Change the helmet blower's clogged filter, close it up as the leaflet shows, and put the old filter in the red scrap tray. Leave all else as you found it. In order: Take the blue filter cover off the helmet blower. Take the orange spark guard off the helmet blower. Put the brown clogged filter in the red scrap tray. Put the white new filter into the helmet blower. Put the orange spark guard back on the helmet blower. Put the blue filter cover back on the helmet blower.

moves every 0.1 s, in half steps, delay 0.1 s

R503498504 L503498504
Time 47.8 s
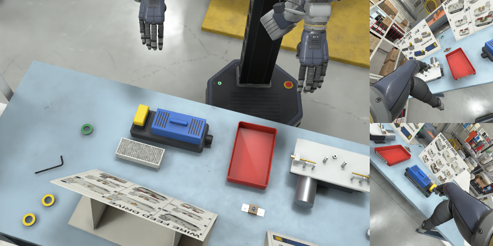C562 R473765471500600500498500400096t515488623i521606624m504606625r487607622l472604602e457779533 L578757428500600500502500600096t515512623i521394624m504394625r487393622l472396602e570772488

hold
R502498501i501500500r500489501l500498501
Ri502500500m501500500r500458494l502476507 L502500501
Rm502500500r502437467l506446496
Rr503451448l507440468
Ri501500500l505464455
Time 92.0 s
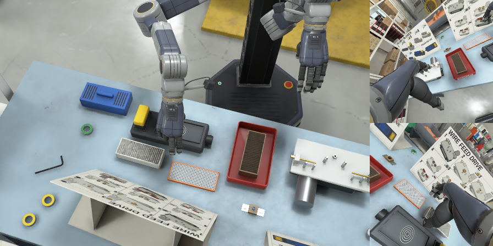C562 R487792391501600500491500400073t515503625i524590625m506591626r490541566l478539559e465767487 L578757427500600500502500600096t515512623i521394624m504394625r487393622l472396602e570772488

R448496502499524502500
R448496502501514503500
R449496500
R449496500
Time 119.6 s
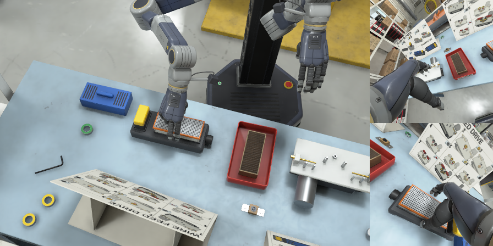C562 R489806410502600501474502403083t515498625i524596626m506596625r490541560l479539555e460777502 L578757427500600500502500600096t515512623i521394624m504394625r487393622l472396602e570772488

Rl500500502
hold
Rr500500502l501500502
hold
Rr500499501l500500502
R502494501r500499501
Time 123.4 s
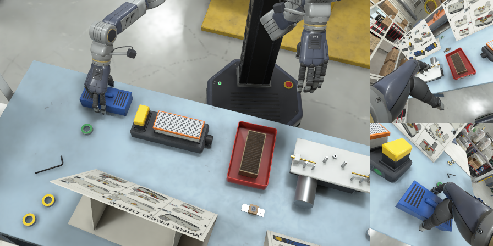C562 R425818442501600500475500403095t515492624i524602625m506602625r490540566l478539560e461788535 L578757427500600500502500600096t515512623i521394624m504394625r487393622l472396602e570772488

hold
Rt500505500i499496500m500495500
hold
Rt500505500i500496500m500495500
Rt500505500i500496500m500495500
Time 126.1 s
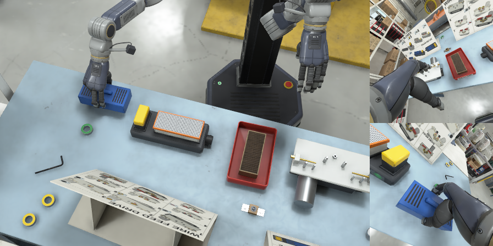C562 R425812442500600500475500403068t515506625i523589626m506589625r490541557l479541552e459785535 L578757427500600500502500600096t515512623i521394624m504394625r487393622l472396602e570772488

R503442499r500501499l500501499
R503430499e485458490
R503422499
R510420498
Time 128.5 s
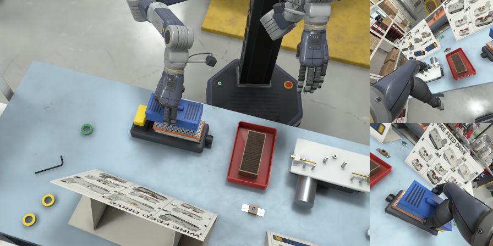C562 R488787411500600500475500403068t515506625i523589626m506589625r490542556l478542551e458765501 L578757427500600500502500600096t515512623i521394624m504394625r487393622l472396602e570772488

R512526497
R507526499
R505524503
R503520504
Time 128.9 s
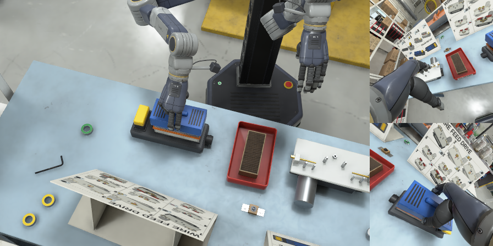C562 R490793410501600500475500403068t515506625i523589626m506589625r490542556l478542551e459769500 L578757427500600500502500600096t515512623i521394624m504394625r487393622l472396602e570772488

R501514503
R501510503
R501506503
R501504503
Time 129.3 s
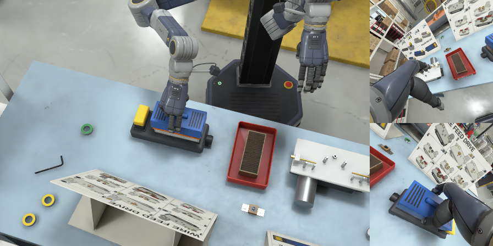C562 R490797410501600500475500403068t515506625i523589626m506589625r490542556l478542551e459771501 L578757427500600500502500600096t515512623i521394624m504394625r487393622l472396602e570772488

hold
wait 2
R502498501
R502498501500502500500
R502500501502502501500
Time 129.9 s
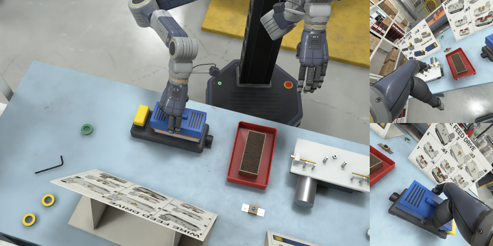C562 R490798410501600500475500403068t515506625i523589626m506589625r490542556l478542551e459772501 L578757427500600500502500600096t515512623i521394624m504394625r487393622l472396602e570772488

Re498492495
R502498501
R502496501
hold
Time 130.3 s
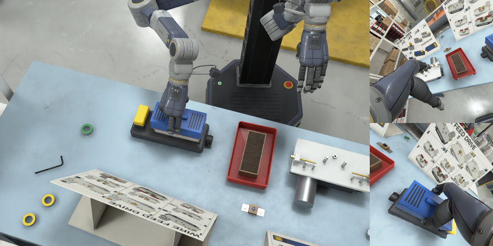C562 R490798410500600501474501403068t515506625i523589626m506589625r490542556l478542551e459771500 L578757427500600500502500600096t515512623i521394624m504394625r487393622l472396602e570772488

hold
R503500504
R501504503
R502504501
R502504501
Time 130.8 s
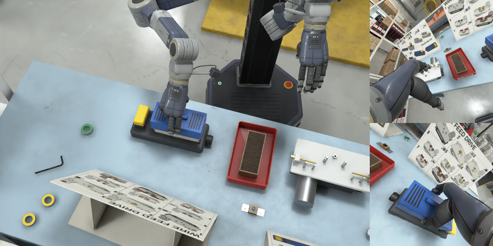C562 R490798410500600501474501403068t515506625i523589626m506589625r490542556l478542551e459771500 L578757427500600500502500600096t515512623i521394624m504394625r487393622l472396602e570772488

R502506501
R501506503
R501506503
R504508502
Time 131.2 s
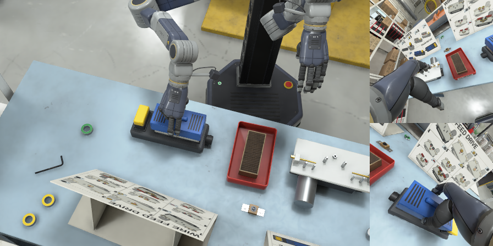C562 R490800410500600501474501403068t515506625i523589626m506589625r490542556l478542551e459772501 L578757427500600500502500600096t515512623i521394624m504394625r487393622l472396602e570772488

R504510502
R504510502
R501510503
R501510503
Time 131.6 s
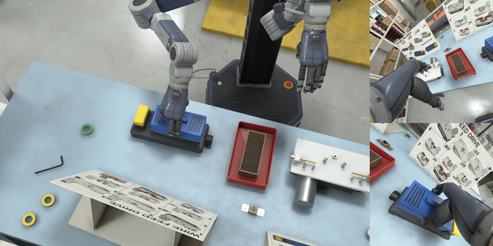C562 R490803410500600501474501403068t515506625i523589626m506589625r490542556l478542551e460774501 L578757427500600500502500600096t515512623i521394624m504394625r487393622l472396602e570772488

R503508504
R503508504
R504506502
R502504501
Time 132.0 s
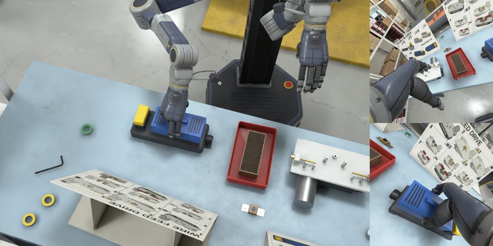C562 R490805410500600501474501403068t515506625i523589626m506589625r490542556l478542551e460776502 L578757427500600500502500600096t515512623i521394624m504394625r487393622l472396602e570772488

hold
hold
hold
R504500502
hold
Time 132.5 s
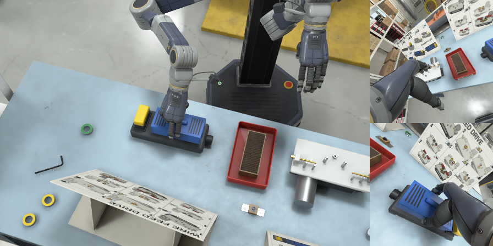C562 R490806410500600501474501403068t515506625i523589626m506589625r490542556l478542551e460776502 L578757427500600500502500600096t515512623i521394624m504394625r487393622l472396602e570772488

R504502502
R502502501
R502502501
R502502501
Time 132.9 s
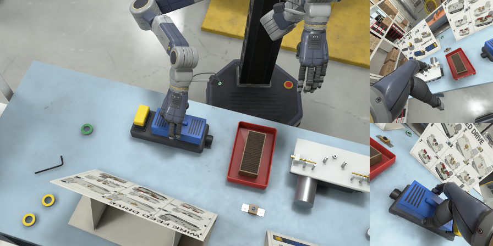C562 R490807410500600501474501403068t515506625i523589625m506589625r490542556l478542551e460777502 L578757427500600500502500600096t515512623i521394624m504394625r487393622l472396602e570772488

R504504502
hold
hold
R501498503
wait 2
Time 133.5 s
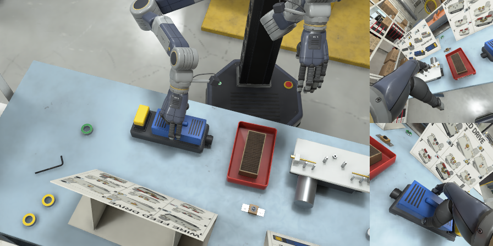C562 R490808410500600501474501403068t515506625i523589625m506589625r490542556l478542551e460777502 L578757427500600500502500600096t515512623i521394624m504394625r487393622l472396602e570772488

R503500504
R503504504e499496502
R501504503
R501506503
R501506503
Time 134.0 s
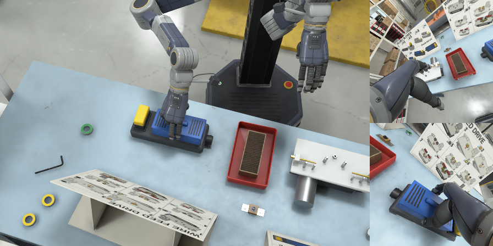C562 R490808410500600501474501403068t515506625i523589625m506589625r490542556l478542551e460777502 L578757428500600500502500600096t515512623i521394624m504394625r487393622l472396602e570772488

R501508503
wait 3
R501506503
R501504503
R501502503
R501500503
R501498503
R501496503
R502494501
